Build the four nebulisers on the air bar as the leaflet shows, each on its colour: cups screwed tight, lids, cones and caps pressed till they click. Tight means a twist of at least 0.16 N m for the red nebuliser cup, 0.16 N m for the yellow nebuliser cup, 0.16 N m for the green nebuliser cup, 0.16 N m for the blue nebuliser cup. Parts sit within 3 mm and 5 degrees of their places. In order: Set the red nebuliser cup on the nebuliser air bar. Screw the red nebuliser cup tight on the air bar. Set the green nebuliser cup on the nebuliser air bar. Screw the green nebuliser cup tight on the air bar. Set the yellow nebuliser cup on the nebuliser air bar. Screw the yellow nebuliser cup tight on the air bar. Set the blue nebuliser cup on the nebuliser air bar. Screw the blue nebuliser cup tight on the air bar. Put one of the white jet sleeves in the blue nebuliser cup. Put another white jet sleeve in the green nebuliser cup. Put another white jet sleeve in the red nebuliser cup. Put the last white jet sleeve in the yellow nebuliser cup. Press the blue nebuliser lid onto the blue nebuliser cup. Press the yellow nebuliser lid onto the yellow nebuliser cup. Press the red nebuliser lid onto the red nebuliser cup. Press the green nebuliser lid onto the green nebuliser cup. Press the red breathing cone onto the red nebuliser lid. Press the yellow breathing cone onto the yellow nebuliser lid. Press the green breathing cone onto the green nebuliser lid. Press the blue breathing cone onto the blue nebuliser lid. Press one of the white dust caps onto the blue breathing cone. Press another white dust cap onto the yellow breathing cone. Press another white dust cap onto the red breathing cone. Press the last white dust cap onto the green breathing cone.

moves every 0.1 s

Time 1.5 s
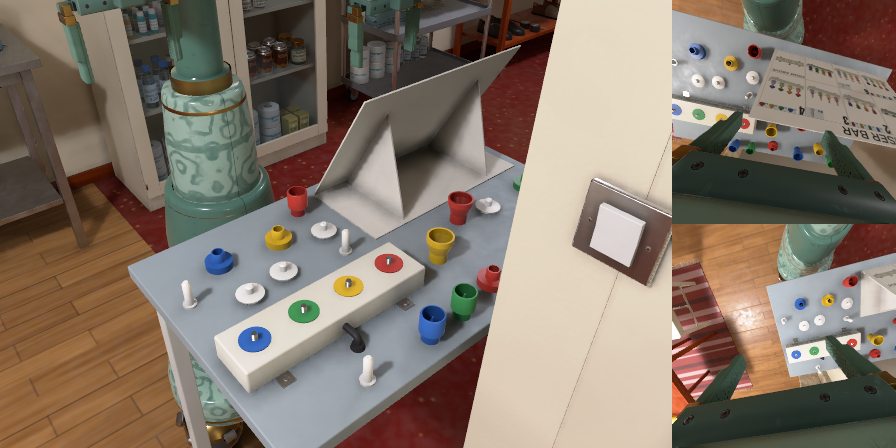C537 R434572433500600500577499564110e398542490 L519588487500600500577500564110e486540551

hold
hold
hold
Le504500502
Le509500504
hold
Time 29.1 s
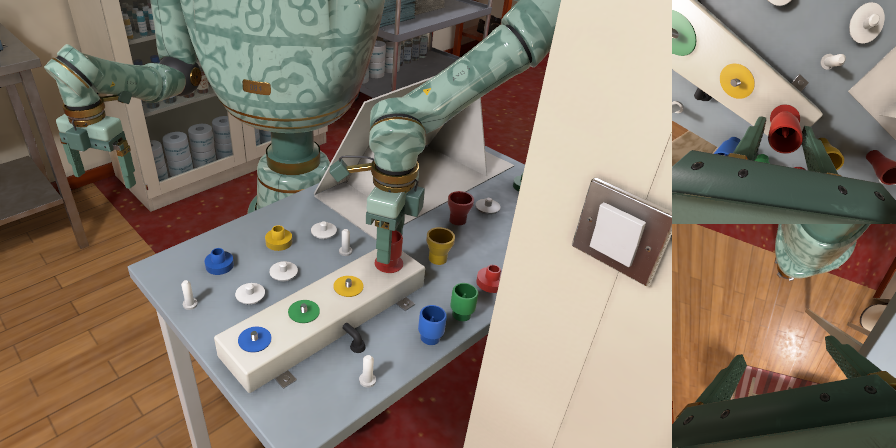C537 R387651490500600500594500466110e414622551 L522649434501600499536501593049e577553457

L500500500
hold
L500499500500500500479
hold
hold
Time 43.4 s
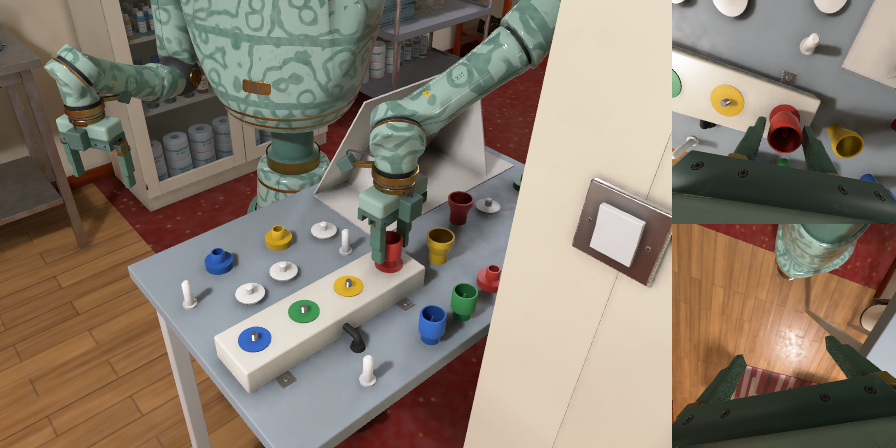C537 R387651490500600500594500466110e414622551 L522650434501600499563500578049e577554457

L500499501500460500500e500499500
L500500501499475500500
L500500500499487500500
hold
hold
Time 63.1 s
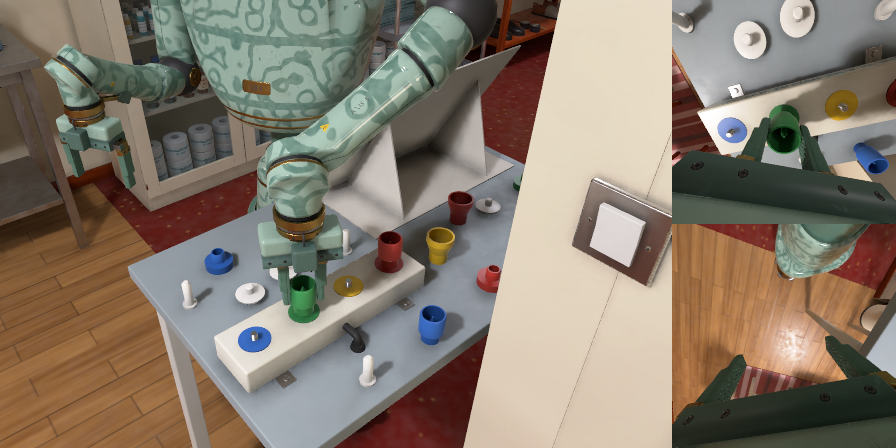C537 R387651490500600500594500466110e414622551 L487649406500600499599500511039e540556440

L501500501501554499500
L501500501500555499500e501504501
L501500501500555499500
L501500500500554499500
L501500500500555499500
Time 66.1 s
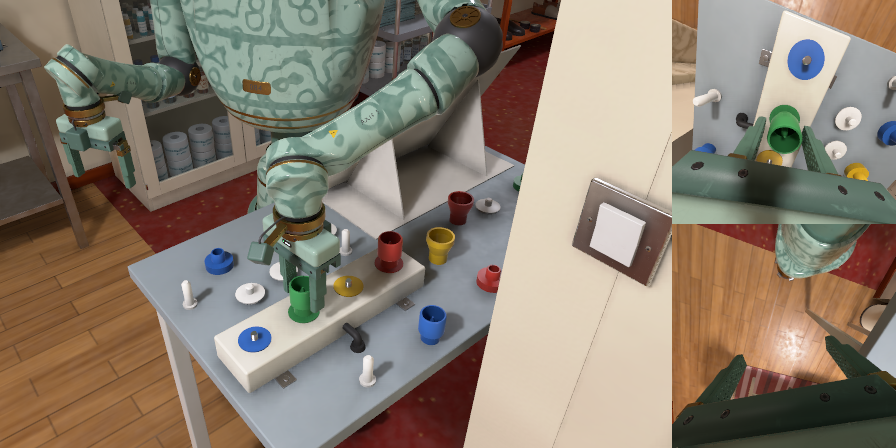C537 R387651490500600500594500466110e413622551 L487650407501600499424501564050e544567443

L500500500500446500500e498494498
L500499500500445500500
L500499500500446500500
L500499501500446500500
L500500501500446500500
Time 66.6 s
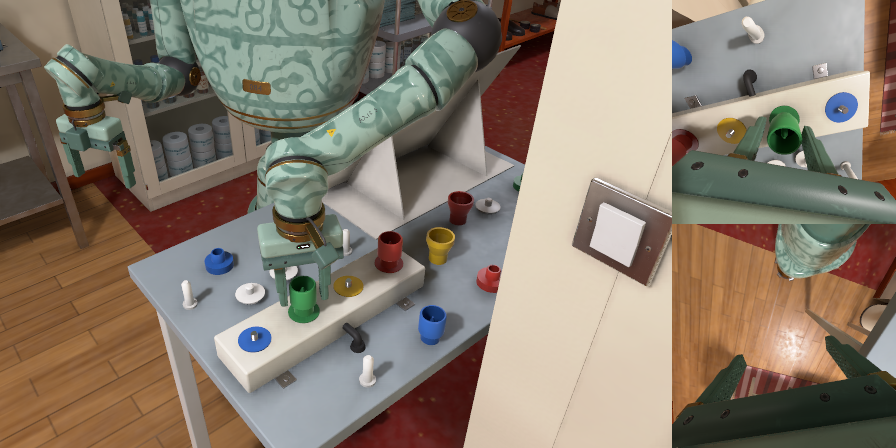C537 R387651490500600500594500466110e413622552 L487649407501600499405501468050e544565443

L500500501500446500500e498494498
L500500500500445500500
L500499500500446500500
L500499501500446500500
L500500501500445500500e498494498
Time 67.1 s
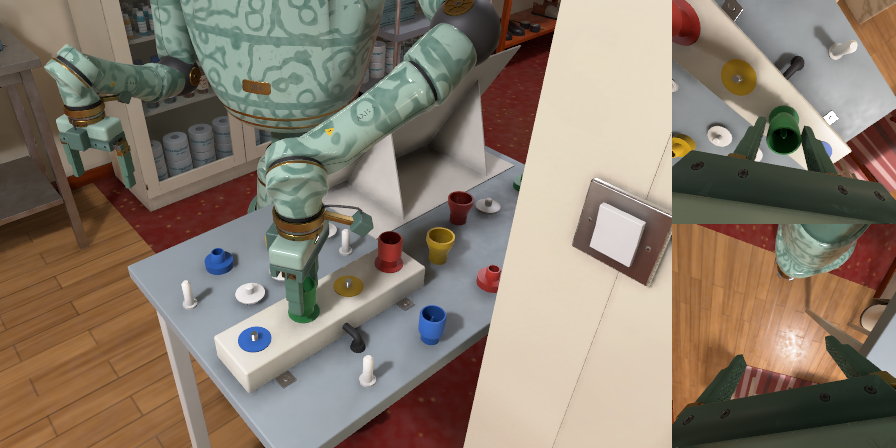C537 R387651490500600500594500466110e414622551 L487650407501600499479500402050e543563442

L500500500499446500500
L500499500499446500500
L500499501500446500500
L500499500500445501500e497494498
L501500500500446501500
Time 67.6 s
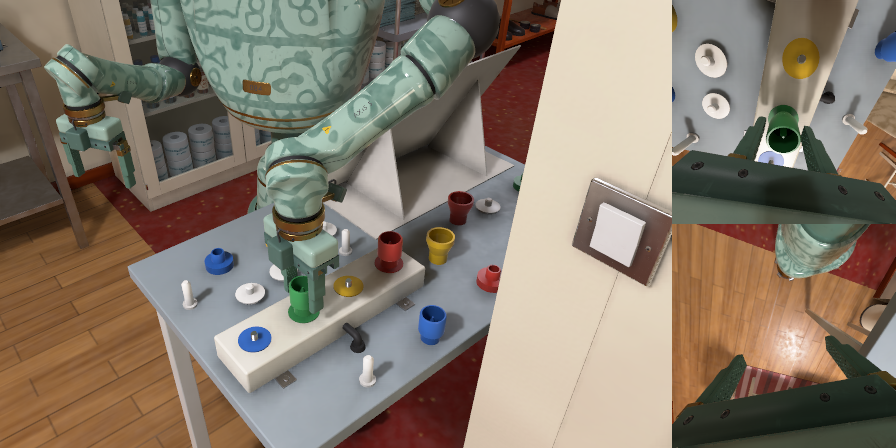C537 R387651490500600500594500466110e414622551 L487650406501600499573498432050e542560441

L500500501500446500500
L500499501500445500500
L500499500500445500500e495493498
L500500500500446500500
L500499500500446501500
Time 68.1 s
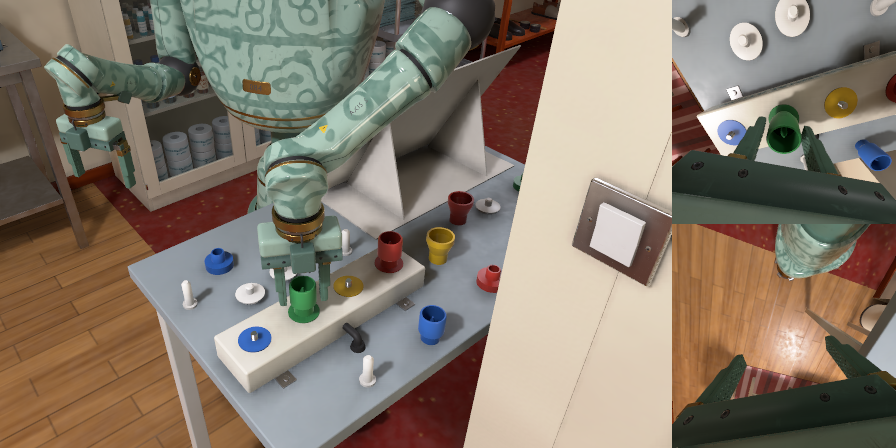C537 R387651490500600500594500466110e414622551 L487650406501600499596499526050e540557440

L500500501500445501500
L500499501500445500500e495492498
L500499500500446500500
L500499500500448500500
L500500500500460500500
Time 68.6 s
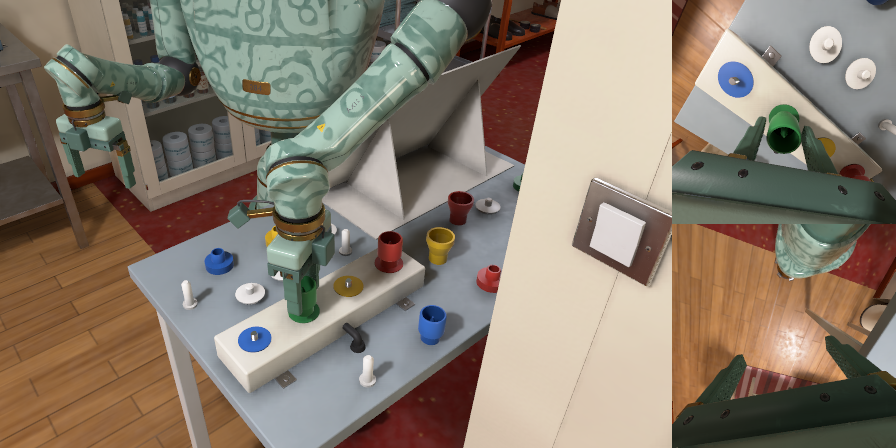C537 R387651490500600500594500466110e413622551 L487650406501600499531500595050e538553439

L500500501500474500500
L501500501500487500500
hold
L500499500
L500499500500500500479
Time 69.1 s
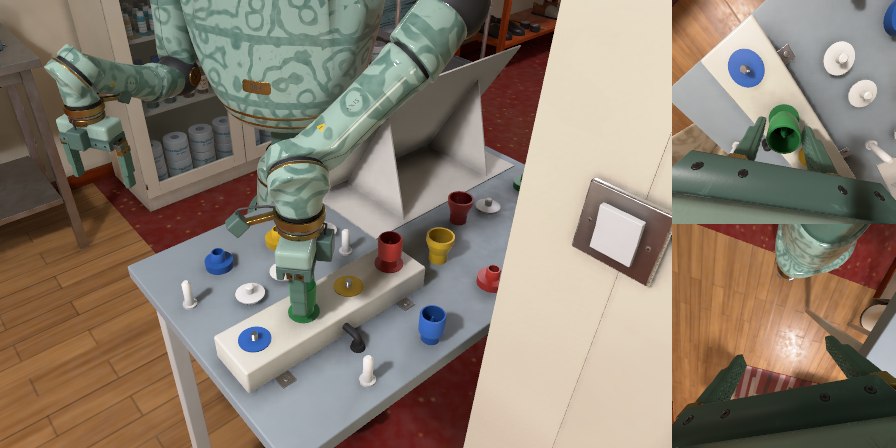C537 R387651490500600500594500466110e414622551 L488650407501600499514500599050e537553439

hold
hold
hold
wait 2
L500500500499515500500
L500500500499531500500
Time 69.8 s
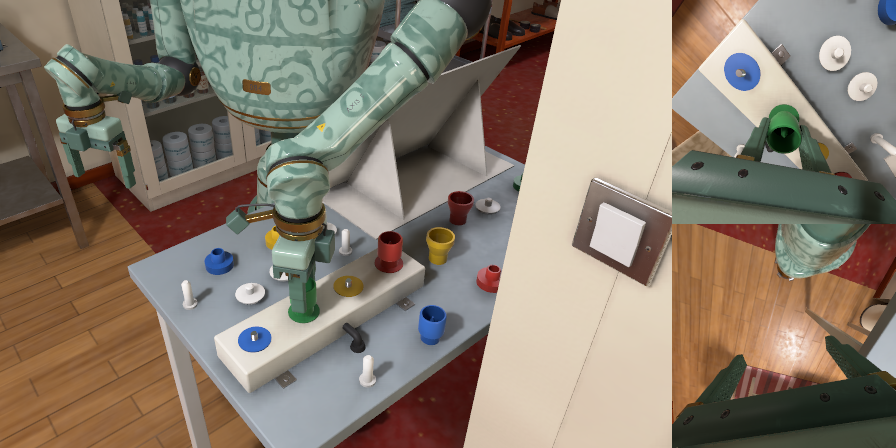C537 R387651490500600500594500466110e414622551 L488650407501600499529500596039e538553439

L500500500500542500500e502503501
L500500500500550500500
L500500500500554500500
L500500500500555500500
L501500501500555500500
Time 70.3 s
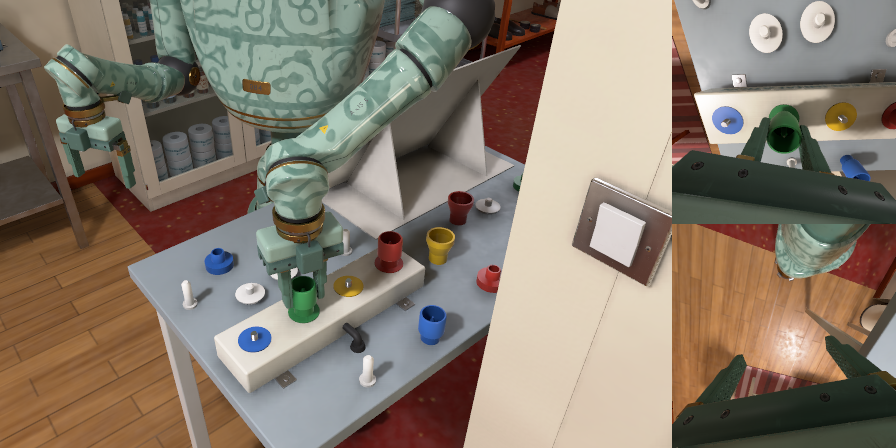C537 R387651490500600500594500466110e413621552 L487650406501600499595499531039e540556440

L501500501500555500500e503504501
L501500501500555500500
L501500501500556500500
L501500501500555500500
L501500501500554500500
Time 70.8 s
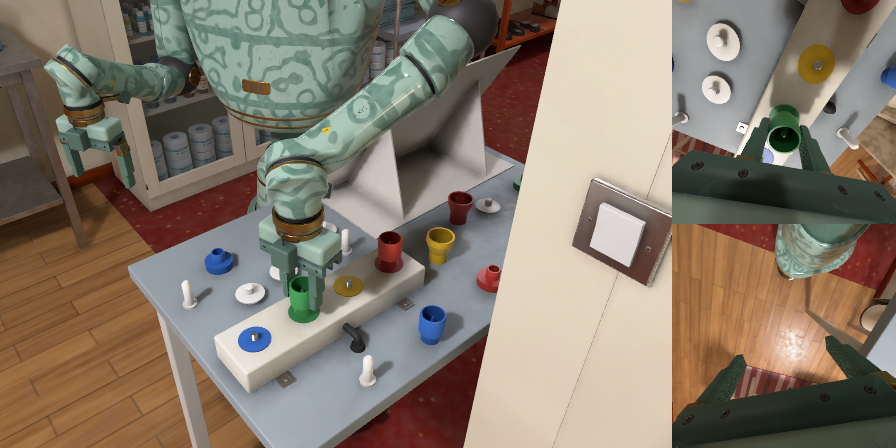C537 R387651490500600500594500466110e413622552 L487650406501600499576499435039e541559441

L502500501500555499500e502504501
L502500500500555499500
L502500500500555499500
L502500500500555499500
L502500500500555499500e501502501
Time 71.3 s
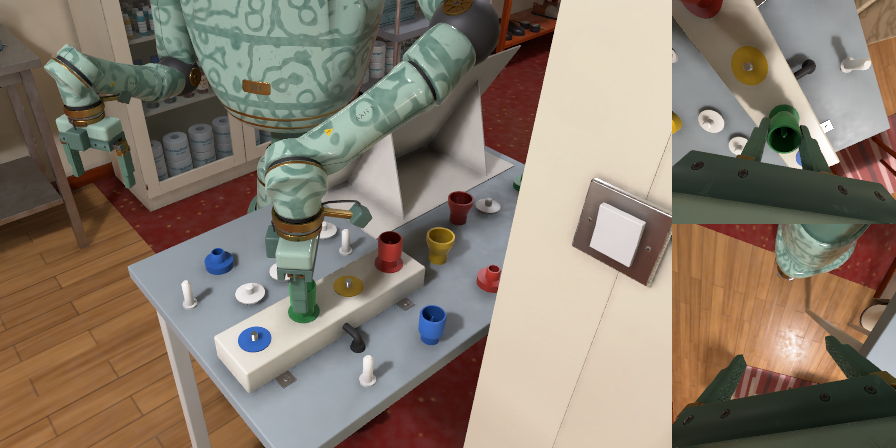C537 R387651490500600500594500466110e414622551 L487650407501600499482499402039e543563442

L502500500500555499500
L502500499500555499500
L502500499500555499500
L502500499500554499500
L502500499500555499500e501502501
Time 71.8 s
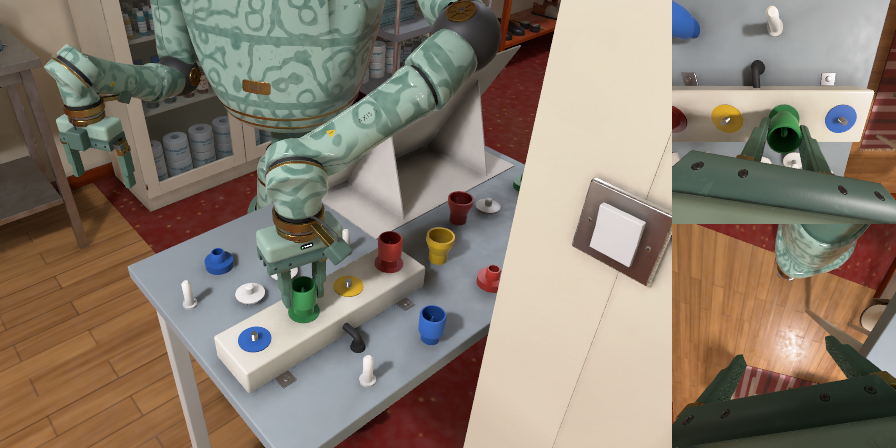C537 R387651490500600500594500466110e414622551 L487650407500600500406500465039e544565443

L502500499500555499500
L502500499500555499500
L502500499499555499500
L501500499499555499500e500501501
L501500499500554499500
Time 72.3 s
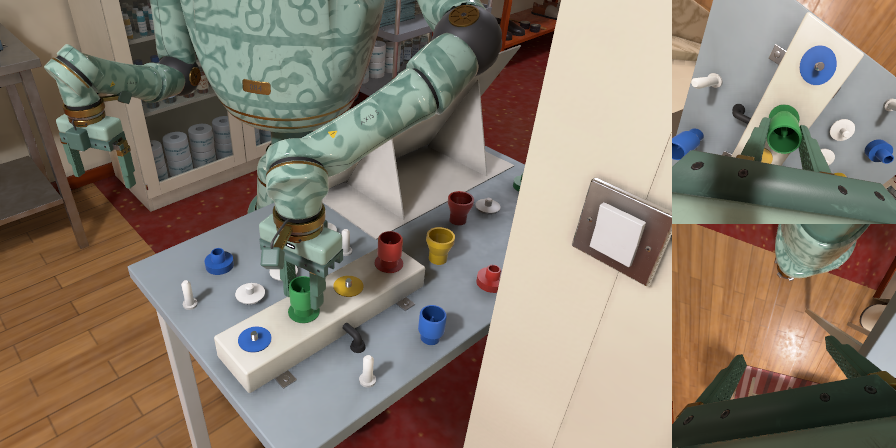C537 R387651490500600500594500466110e413622551 L487650407501600500423501563039e544567443

L501500499500551499500
L501500499499539499500
L501500499499524500514
L501500499500511500510
hold
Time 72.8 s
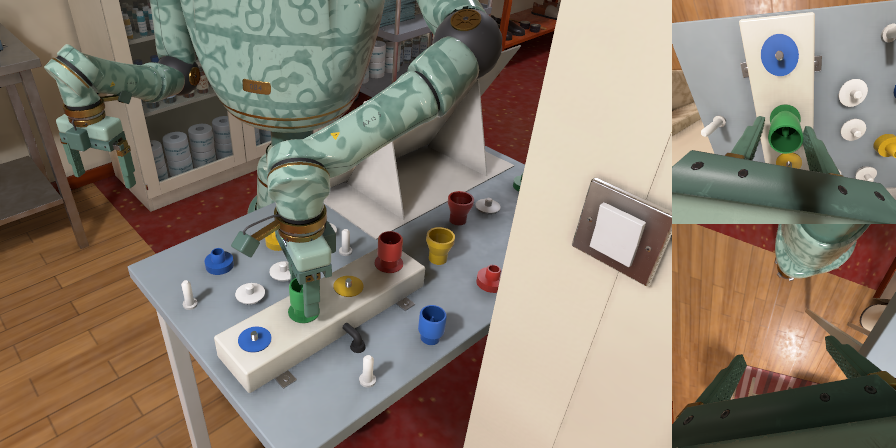C537 R387651490500600500594500466110e413621552 L488650406500600500463500593049e545568444

hold
L499499501499497499500
L500499500499485500500
L500500500500471500500
L500500500500458500500e498495498
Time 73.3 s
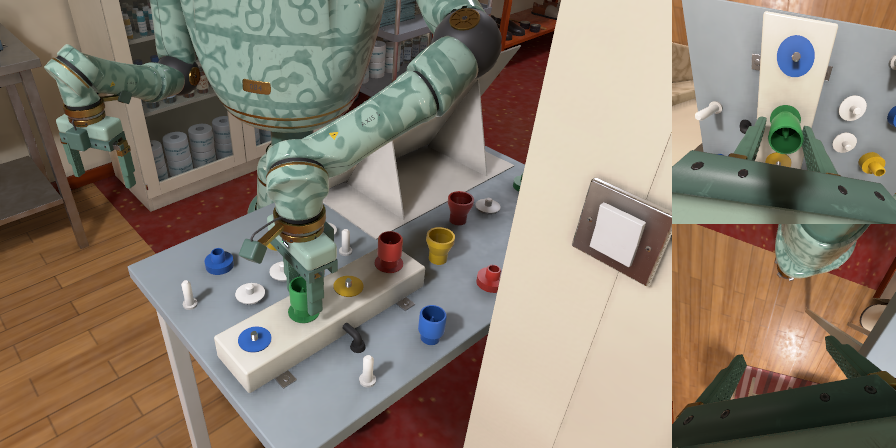C537 R387651490500600500594500466110e413621552 L488650406501600499437501578049e544568444

L500499501500450500500
L500499501500447500500
L500500500500445500500
L500500500499446500500
L500499501499445500500e499494498
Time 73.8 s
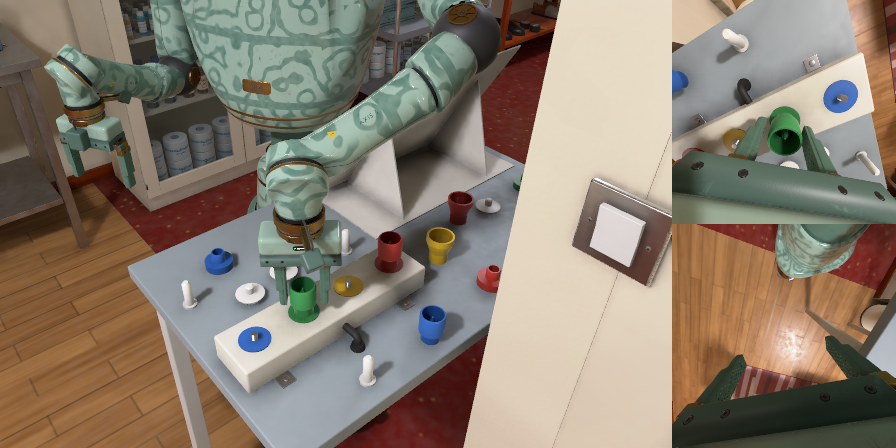C537 R387651490500600500594500466110e413622552 L488650406501600499401501488049e544566443

L500499501500445500500
L500499500500446500500
L500500500500446500500
L500500501500446500500e498494498
L500499501500446500500
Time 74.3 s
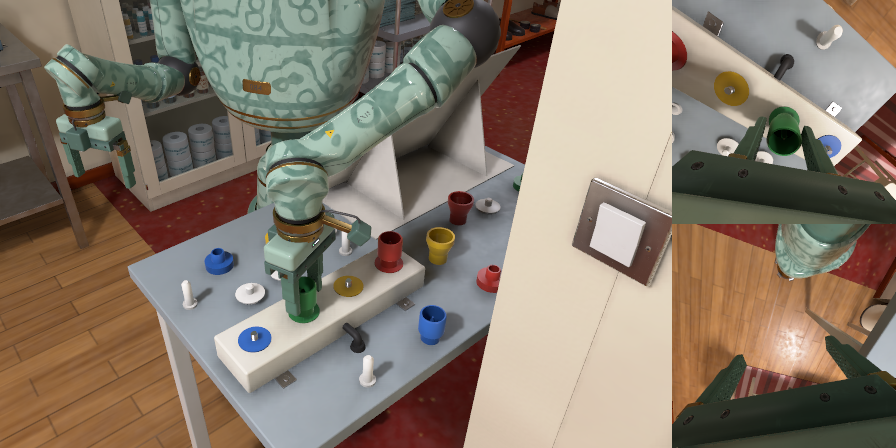C537 R387651490500600500594500466110e413622552 L488650407501600499459500409049e543563442

L500499500499446500500
L500500500500445500500
L500499500500446501500e498494498
L500499500500446501500
L500500501500445500500
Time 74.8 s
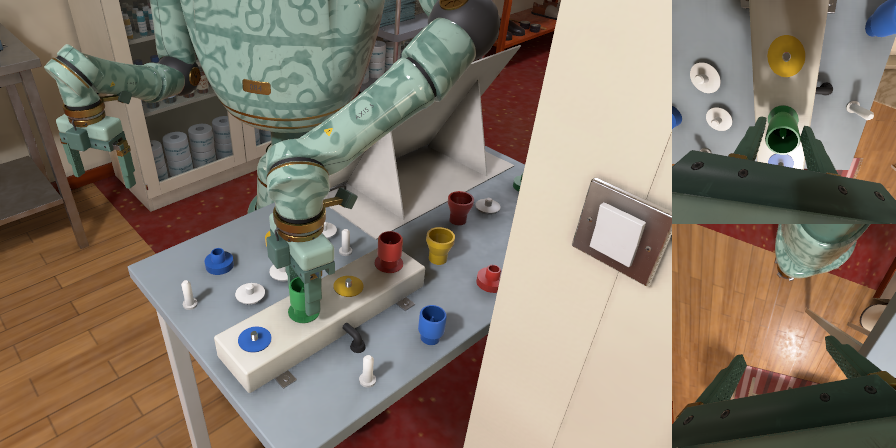C537 R387651490500600500594500466110e413622552 L488650406501600499557499418049e542561441

L500500501500446500500
L500499500500446500500e497493498
L500499500500446500500
L500499500500445500500
L500500501500446500500
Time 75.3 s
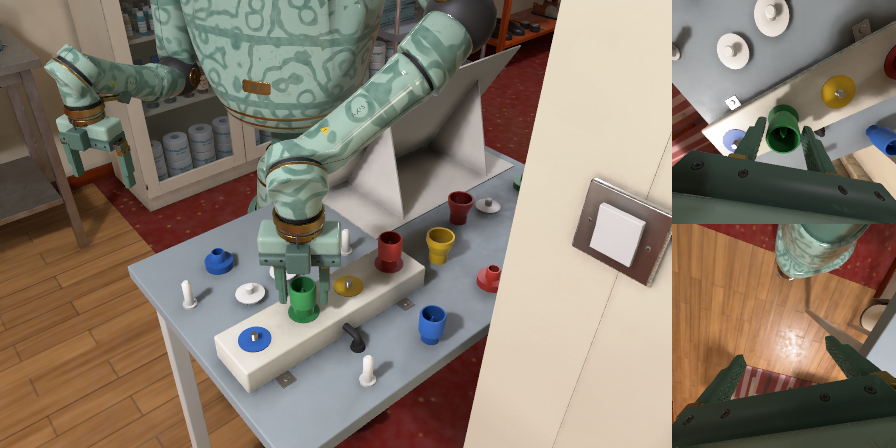C537 R387651490500600500594500466110e414622551 L488650406501600499600499507049e540558440

L500500501500446500500
L500499500500445500500e497491499
L501499500500446500500
L500499501499446500500
L500500501499448500500
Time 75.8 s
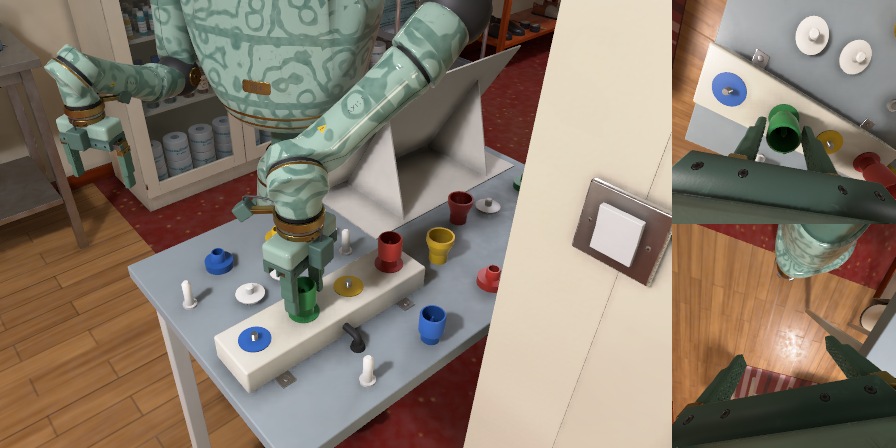C537 R387651490500600500594500466110e414622551 L488650407501600499546500589049e538554439

L500500500500459501500
L500499500500474500500e496494499
L500499500500487500500
hold
hold
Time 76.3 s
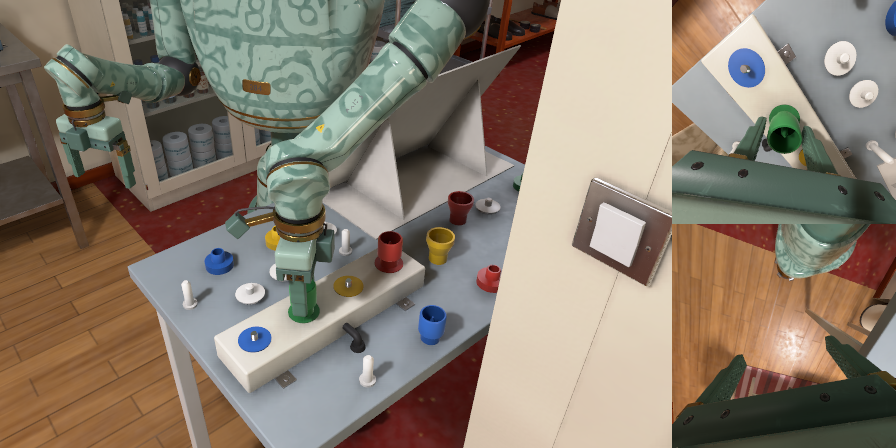C537 R387651490500600500594500466110e413622551 L488650406501600499514501599049e537553439

L500500501500501500480
hold
hold
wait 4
L500500500500514500500
L500500500500529500500
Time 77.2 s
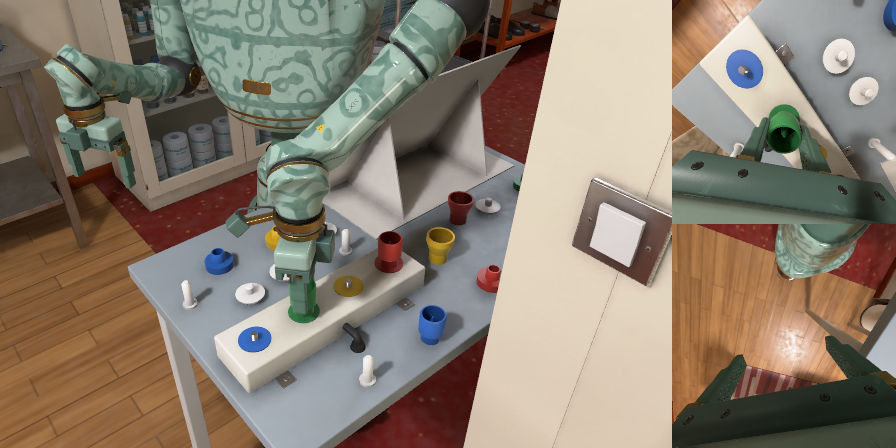C537 R387651490500600500594500466110e413622551 L488650406501600499522501597039e537553439

L500500500500541500500
L500500500500548500500
L500500501500552500500
L500500501500553500500e502504501
L501500501500553500500
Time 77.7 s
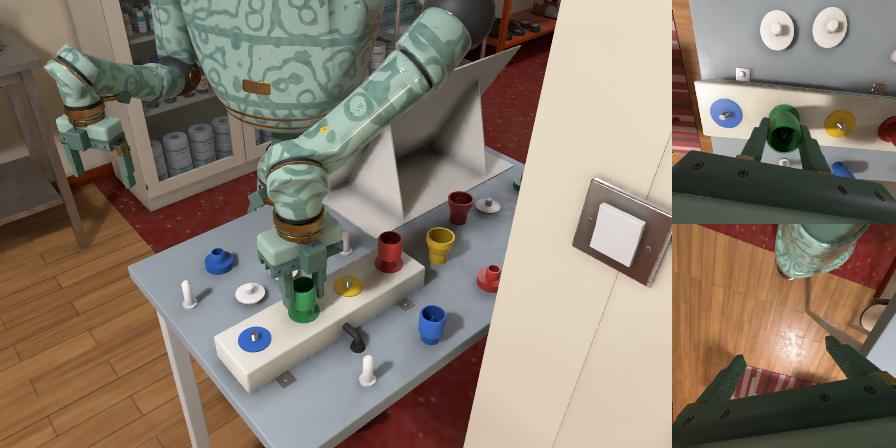C537 R387651490500600500594500466110e413622552 L487650406501600499590500544039e540556440

L501500501500553499500
L501500501500553499500
L501500501500552500500
L502500501500553499500
L502500501500553499500e502503501
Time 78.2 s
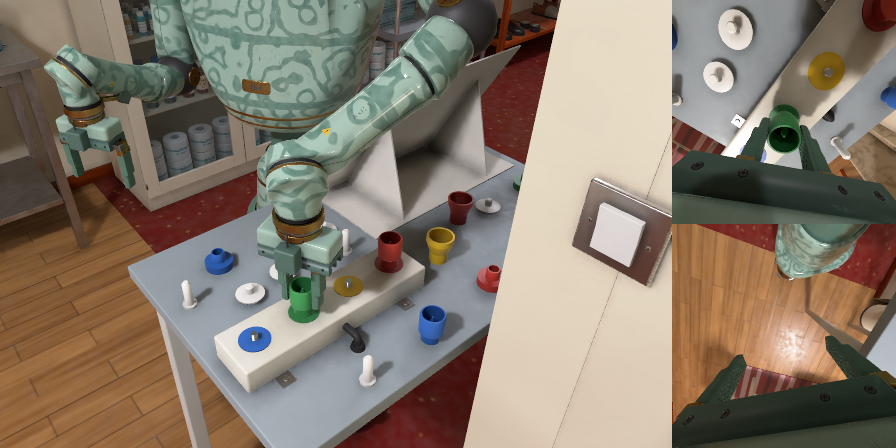C537 R387651490500600500594500466110e413621552 L487650406500600499586499449039e541560441

L502500501500553499500
L502500501500553499500
L503500500500552499500
L503500500500552499500
L503500500500552499500e501502501
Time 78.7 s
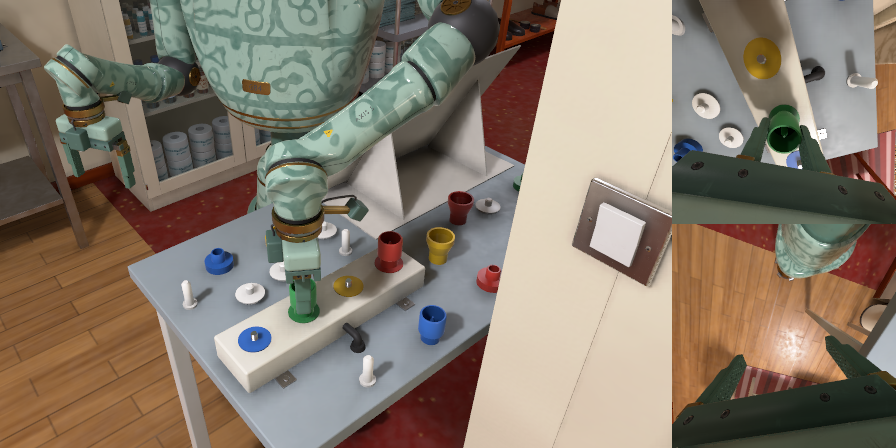C537 R387651490500600500594500466110e413622551 L487650407500600499504499400039e542563442

L503500500500553499500
L503500499499552499500
L503500499499552499500
L503500499500552499500
L503500499499553499500e501501500
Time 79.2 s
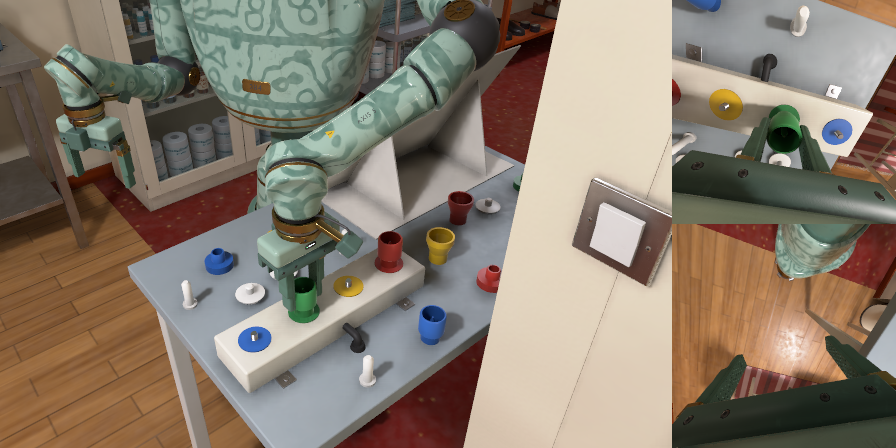C537 R387651490500600500594500466110e413622552 L487650407501600500419500442039e543565443

L503500498499553499500
L502500499500552499500
L501500502500539500500
L502500502500525500500
L502500501500512499500
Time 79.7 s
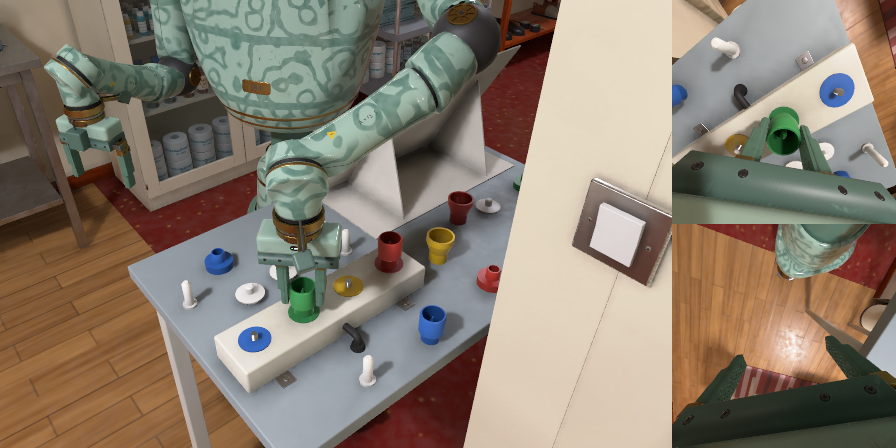C537 R387651490500600500594500466110e414622551 L487650406500600499401500513040e544566443

hold
hold
L502500501501501499519
hold
hold
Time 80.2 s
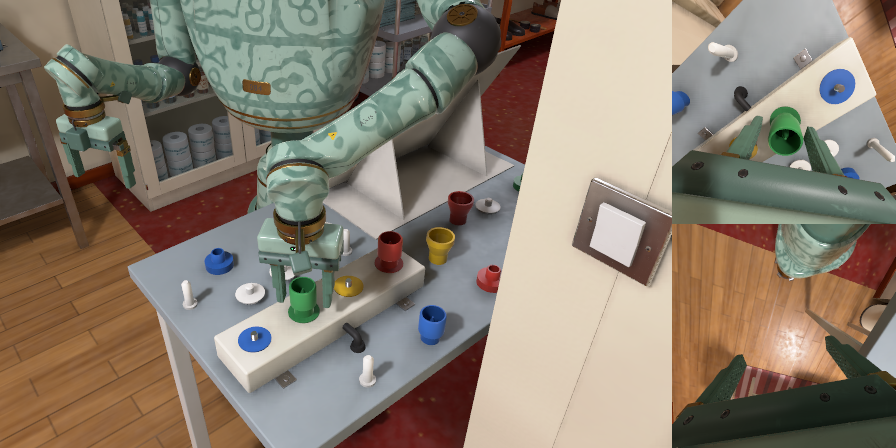C537 R387651490500600500594500466110e414622551 L488650406501600500401501517059e544566443

hold
L499495501499498500500
L500486501499495500500
L502476502500490500500
L506467504501486500500
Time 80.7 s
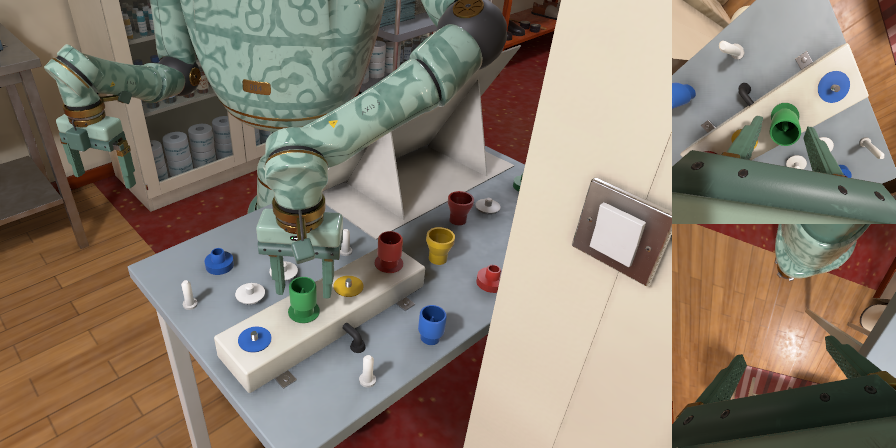C537 R387651490500600500594500466110e414622551 L488645407501600499400501509059e546563443

L515467510501483500500
L529473518500482500500e535479507
L539483525500482500500e544482514
L544491529501483500500e545488519
L545497529501483500500e544492523
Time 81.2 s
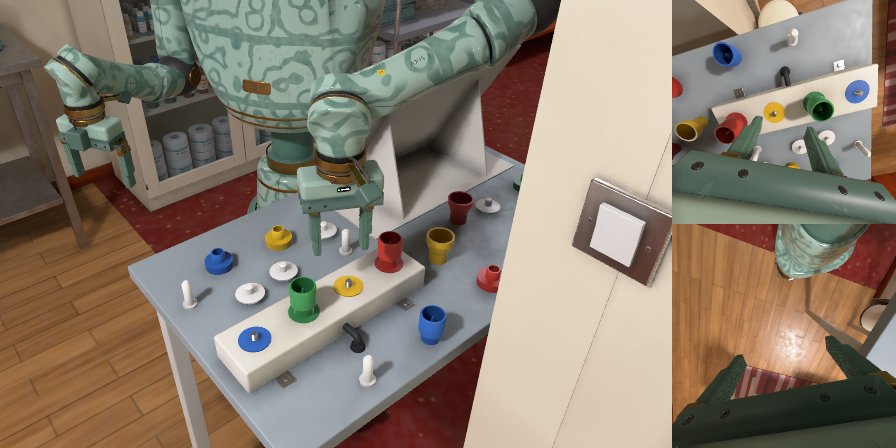C537 R387651490500600500594500466110e413622551 L504633417501600498403500477059e565553448

L545500529501482500500
L545502529501482500500
L545502529501483500500
L545502529501483500500
L544503529501482500500
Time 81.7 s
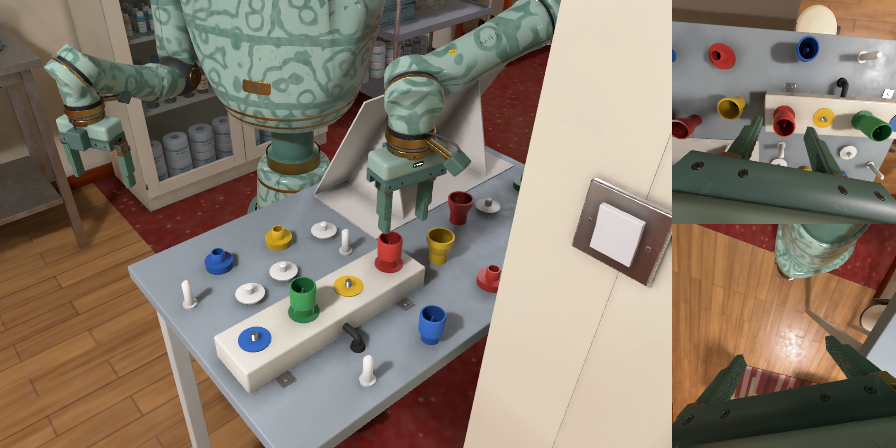C537 R387651490500600500594500466110e414622551 L528633432500600499415500447059e587551466

L544503529501482500500
L545503528501483499500
L544503528500483499500
L544502528500483500500
L544502528501483500500
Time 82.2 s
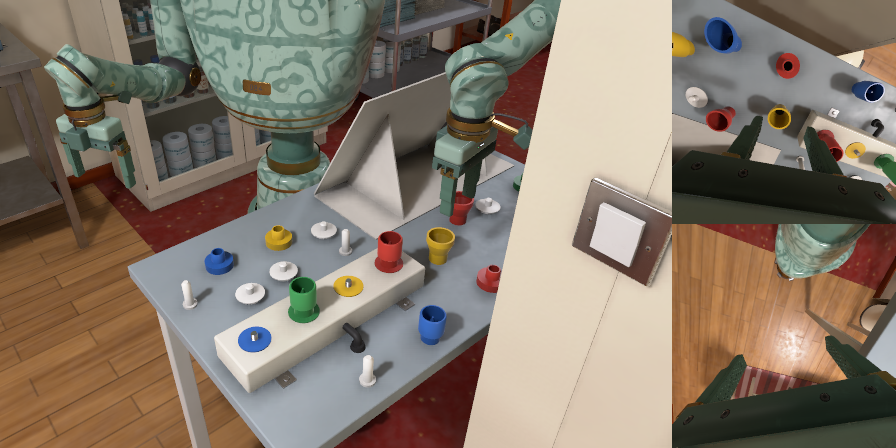C537 R387651490500600500594500466110e414622551 L552635447500600499437499422059e601546490

L544502528501483500500e514490547
L543503527500483500500
L544503528500482500500
L545503528500483499500
L545503527500483499500e501490542
